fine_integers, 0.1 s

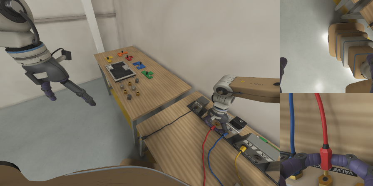R 387 -385 898, -24 -20 -95, 75 58 -31, 10, tips 0 -14 129, 0 12 129. L 258 274 1207, 0 0 -100, 0 -100 0, 126, tips 0 75 146, 0 -74 147. Base. Camera 96 12 1456, 67 11 -73, 15 -99 0
38680,-38496,89760,-13096,-26781,4393,953,0,-1400,12892,0,1213,12896,25766,27391,120703,-31405,-12,-13,12610,0,7456,14602,0,-7401,14657,0,0,0

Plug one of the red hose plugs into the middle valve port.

38956,-38755,89921,-13094,-26593,4228,0,0,459,11317,0,-1207,11626,25776,27393,120701,-31418,-14,-8,12610,0,7456,14602,0,-7401,14657,3,4,0
